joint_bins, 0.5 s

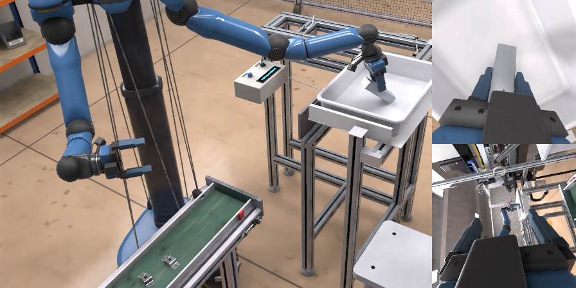R joints -3 25 86 89 -88 22, 577 28 333, 0 100 0, 0 0 -100, 94. L joints 79 56 45 -3 -86 12, 199 902 197, 0 27 -96, 100 3 0, 46. Torso joints 797. Camera 1808 184 1276, -79 4 -61, 13 99 -11

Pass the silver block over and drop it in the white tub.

128 128 128 128 128 128 255 128 127 133 129 124 128 99 128
